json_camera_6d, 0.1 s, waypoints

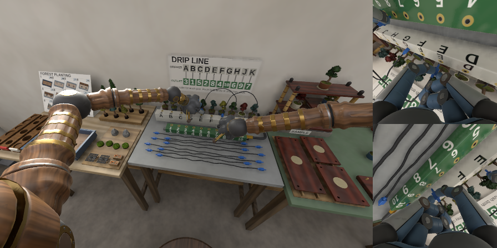R 245 20 886, 9 2 100, 9 -100 1, 0, tips 0 33 124, 16 0 176, 0 -29 67, -13 0 176. L 98 -91 955, 59 22 78, -57 80 20, 0, tips 0 -32 123, 11 0 174, 0 28 67, -17 0 178. Base. Camera 700, 0 -73 -68
{"right": {"position": [0.245, 0.020, 0.886], "rotation": [-0.992, -0.085, 0.093, 0.086, -0.996, 0.009], "gripper": 0.000, "thumb": [0.000, 0.033, 0.124], "index": [0.016, 0.000, 0.176], "middle": [0.000, -0.029, 0.067], "ring": [-0.013, 0.000, 0.176]}, "left": {"position": [0.098, -0.091, 0.955], "rotation": [0.580, 0.559, -0.593, -0.566, 0.800, 0.200], "gripper": 0.000, "thumb": [0.000, -0.032, 0.123], "index": [0.011, 0.000, 0.174], "middle": [0.000, 0.028, 0.067], "ring": [-0.017, 0.000, 0.178]}, "base": [0.000, 0.000, 0.000]}

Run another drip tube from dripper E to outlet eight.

{"right": {"position": [0.247, 0.030, 0.896], "rotation": [-0.992, -0.085, 0.093, 0.086, -0.996, 0.008], "gripper": 0.001, "thumb": [0.000, 0.035, 0.122], "index": [0.010, 0.001, 0.173], "middle": [0.001, 0.008, 0.026], "ring": [-0.007, 0.000, 0.172]}, "left": {"position": [0.102, -0.082, 0.963], "rotation": [0.584, 0.595, -0.552, -0.581, 0.781, 0.228], "gripper": 0.000, "thumb": [0.000, -0.034, 0.119], "index": [0.005, 0.000, 0.171], "middle": [0.001, -0.008, 0.026], "ring": [-0.008, 0.000, 0.173]}, "base": [0.000, 0.000, 0.000]}
